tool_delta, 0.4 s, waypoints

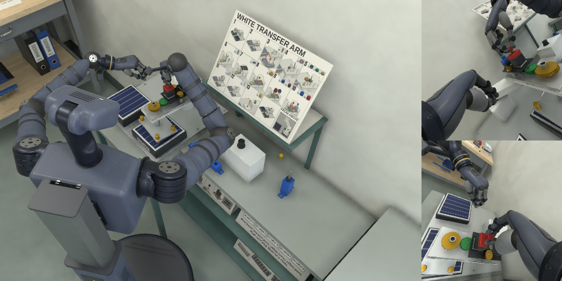R -194 1055 1152, -6 100 6, -35 -8 93, 10, tips 15 34 124, 24 58 125, 7 59 125, -10 43 56, -22 42 51. L -314 1114 1248, 51 85 9, -84 52 -13, 0, tips 11 -40 124, 23 -48 125, 6 -51 125, -10 -41 61, -22 -40 55. Base. Camera 2101, -1 78 62, 100 2 0

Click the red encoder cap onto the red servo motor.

R499500504500500500490t501516494i498492497m499492496r500500499l501499501 L500500500t499497499i500500500m500502499r500500501l500500500 B500500500
